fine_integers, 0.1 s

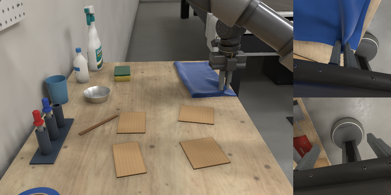R 380 0 183, 0 0 -100, 0 -100 0, 110. L 399 434 35, 0 0 -100, 7 -100 0, 9. Camera -437 686 445, 88 2 -47, 1 -100 -2
37981,40,18299,31413,12,2,11000,39944,43370,3484,31349,1106,-67,861

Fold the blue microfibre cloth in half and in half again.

37958,34,18303,31422,16,7,11000,39838,43221,3235,31391,1111,-12,747
